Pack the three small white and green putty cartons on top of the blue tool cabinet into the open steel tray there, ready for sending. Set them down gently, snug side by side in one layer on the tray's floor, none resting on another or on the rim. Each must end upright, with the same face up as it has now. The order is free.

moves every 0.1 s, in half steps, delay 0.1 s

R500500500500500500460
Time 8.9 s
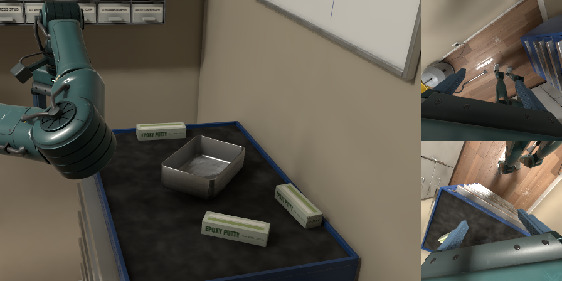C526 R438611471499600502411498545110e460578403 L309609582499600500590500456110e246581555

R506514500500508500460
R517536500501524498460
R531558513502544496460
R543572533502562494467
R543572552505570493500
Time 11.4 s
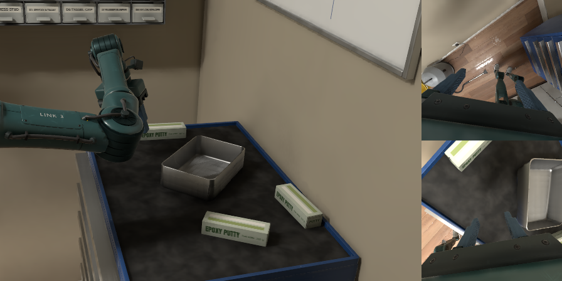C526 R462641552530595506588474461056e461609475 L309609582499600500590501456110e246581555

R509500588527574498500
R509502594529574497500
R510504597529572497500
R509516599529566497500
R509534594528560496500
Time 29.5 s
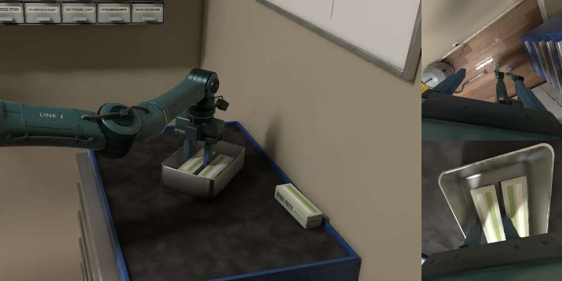C526 R504658539501600498590498457040e461608475 L309609582499600500590501456110e246581555

R516498493
R510498497
hold
R497498501
R486498507
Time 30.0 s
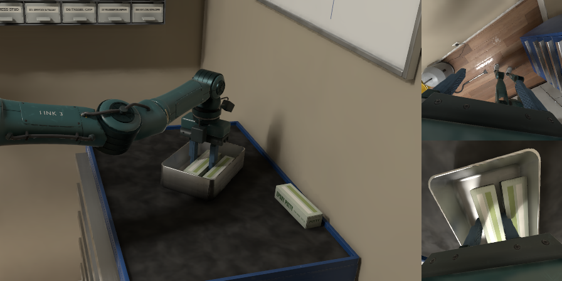C526 R506658538501600498590498457040e461607476 L309609582499600500590501456110e246581555

R476500512
R476502512
R486502507
R495502502
R498504499
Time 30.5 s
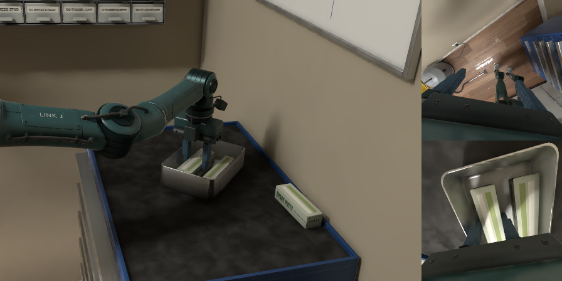C526 R502658540501600498590498456040e461609476 L309609582499600500590501456110e246581555

hold
hold
R500502500502500501515
R500502500502500501505
hold
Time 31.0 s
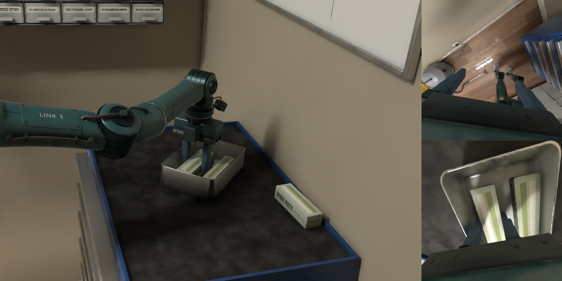C526 R502659540501600498590498456049e461609475 L309609582499600500590501456110e246581555

hold
R500488500
R500468500
R506460496
R518470492
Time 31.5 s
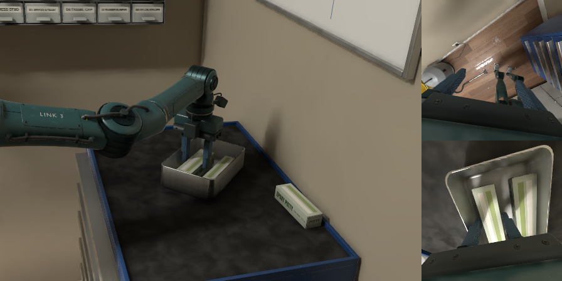C526 R502654540501600498590498456045e461607475 L309609582499600500590501456110e246581555

R529486486
R537496483
R533500483
R518500492
hold
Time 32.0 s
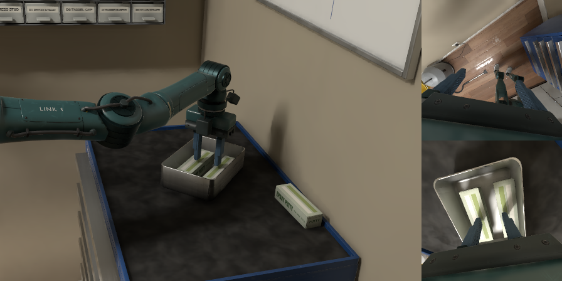C526 R509652537501600498590499456045e461603477 L309609582499600500590501456110e246581555

R500500500
hold
hold
R500500500500500500460
R500500500500500500460
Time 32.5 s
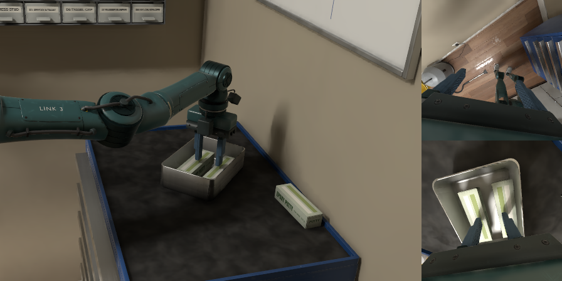C526 R509652537501600498590498456043e461604477 L309609582499600500590501456110e246581555

R500500500500500500460
R500500500500500500466
hold
hold
hold
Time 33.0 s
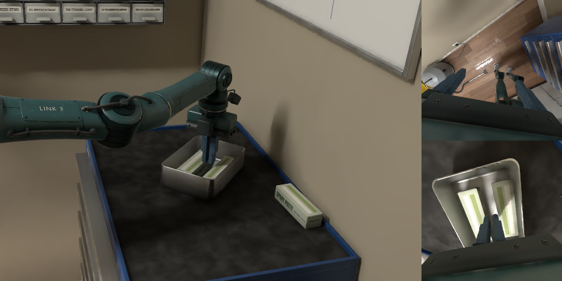C526 R509652537501600498590498456000e461604477 L309609582499600500590501456110e246581555

hold
R500506500
R500516500
R499528497
R499532497
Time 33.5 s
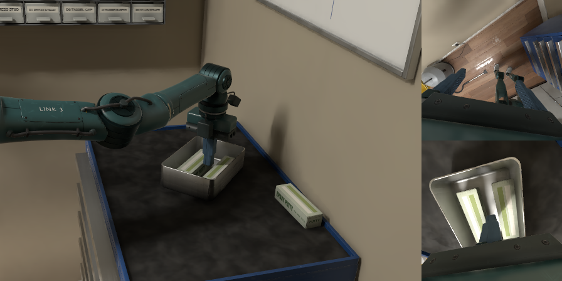C526 R509655536501600498590498457000e461605476 L309609582499600500590501456110e246581555

R496526500
R486512507
R478502511
R478498511
R482500508
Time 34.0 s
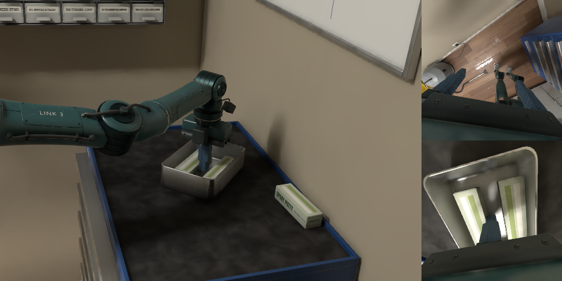C526 R506658538501600498590498457000e461608475 L309609582499600500590501456110e246581555

R489502506
R494502504
hold
R503484499
R508456497
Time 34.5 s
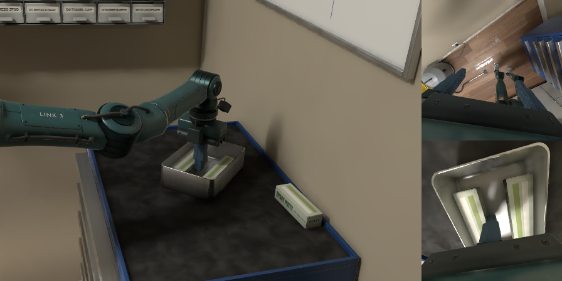C526 R504658539501600498590498456000e461608475 L309609582499600500590501456110e246581555

R510436496e503478503
R509434493
R504452495
R503476497
hold
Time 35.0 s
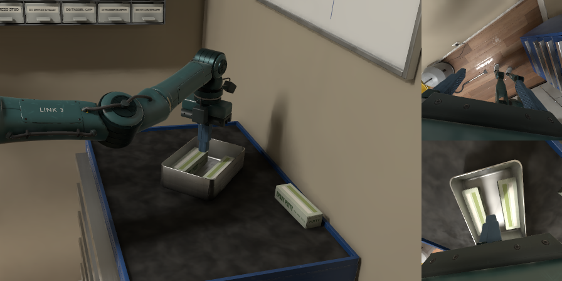C526 R506645538501600498590498456000e462603475 L309609582499600500590501456110e246581555

hold
hold
R522500489503506493514
R545498475506514485510
R571498458512524477500
R587496447516534472500
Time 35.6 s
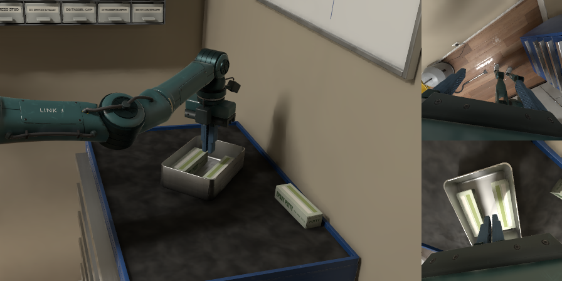C526 R512644534508600501587494450010e465604469 L309609582499600500590500456110e246581555

R594496443518540471500
R594498445521542474500
R591502446523540475500
R591502446525540476500
R586504449527536476500
